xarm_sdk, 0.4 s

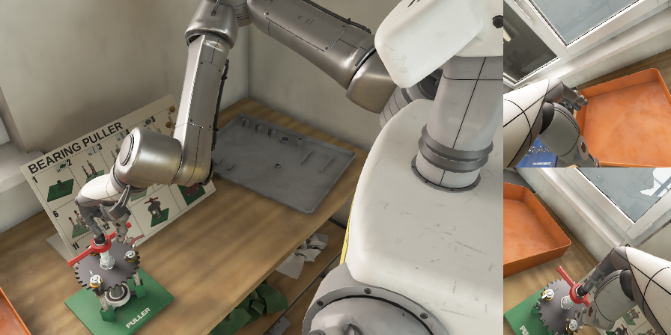R 568 12 239, 2 1 -100, 100 6 2, 18, tips 15 26 135, 16 74 135, 7 47 80, -11 44 71. L 595 375 342, 0 0 -100, -99 -11 0, 104, tips 9 10 133, 25 -112 135, 6 -113 135, -11 -113 131. Base. Camera 88 408 854, 33 -70 -63, -91 -42 0
right.set_servo_cartesian([568.1, 12.1, 238.6, 178.8, -0.4, 93.4])
right.set_gripper_position(148)
right.move_thumb(14.5, 26.2, 134.7)
right.move_index(16.1, 73.9, 135.1)
right.move_middle(6.8, 47.0, 80.0)
right.move_ring(-10.6, 43.6, 71.2)
left.set_servo_cartesian([594.8, 375.1, 342.1, 179.8, 0.2, -83.7])
left.set_gripper_position(850)
left.move_thumb(8.8, 9.9, 133.1)
left.move_index(24.9, -112.4, 134.8)
left.move_middle(6.5, -112.6, 135.3)
left.move_ring(-11.4, -113.3, 131.3)
base.move(0.0, 0.0, 0.0)

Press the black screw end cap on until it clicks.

right.set_servo_cartesian([564.7, 9.1, 265.2, 179.8, -0.2, 93.4])
right.set_gripper_position(290)
right.move_thumb(12.4, 15.5, 134.5)
right.move_index(16.3, 91.9, 135.8)
right.move_middle(6.7, 47.1, 80.2)
right.move_ring(-10.6, 43.6, 71.3)
left.set_servo_cartesian([596.6, 375.6, 341.4, 179.8, 0.2, -83.7])
